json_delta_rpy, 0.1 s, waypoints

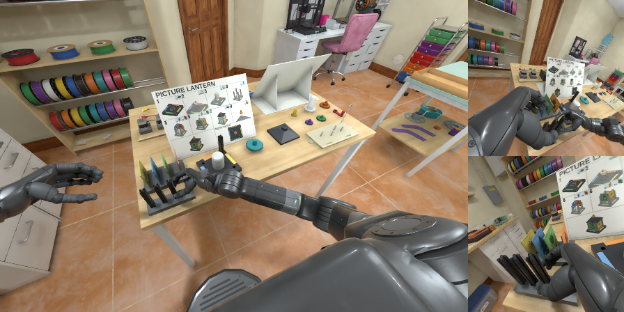R 441 41 928, 2 85 -53, 100 0 3, 32, tips 15 23 124, 23 70 126, 7 71 125, -10 40 66, -21 39 59. L 402 197 1111, -7 -82 -57, -100 9 0, 50, tips 15 -14 124, 21 -79 126, 4 -79 125, -12 -80 122, -28 -82 109. Base. Head -23 48. Camera 64 -28 1466, 61 -26 -75, -38 -92 0

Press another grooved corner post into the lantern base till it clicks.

{"right": {"position": {"x": 0.5, "y": 2.2, "z": -2.4}, "rotation": {"roll": -0.1, "pitch": 0.0, "yaw": -0.2}, "grip": 0.23, "thumb": {"thumb_x": -0.1, "thumb_y": 4.6, "thumb_z": 0.0}, "index": {"index_x": 0.0, "index_y": -6.0, "index_z": 0.0}, "middle": {"middle_x": 0.0, "middle_y": -4.9, "middle_z": 0.0}, "ring": {"ring_x": -0.1, "ring_y": 0.2, "ring_z": -0.4}, "little": {"little_x": 0.3, "little_y": 0.0, "little_z": 0.0}}, "left": {"position": {"x": 0.8, "y": -0.7, "z": 0.4}, "rotation": {"roll": -0.1, "pitch": 0.1, "yaw": 0.3}, "thumb": {"thumb_x": 0.1, "thumb_y": 0.1, "thumb_z": 0.0}, "index": {"index_x": 0.0, "index_y": 0.3, "index_z": 0.0}, "middle": {"middle_x": 0.0, "middle_y": -1.3, "middle_z": -0.1}, "little": {"little_x": 0.0, "little_y": -0.6, "little_z": 0.1}}, "base": {"forward": 0.2, "left": -0.5, "turn_left": 0.0}, "head": {"pan": 0.0, "tilt": -0.2}}
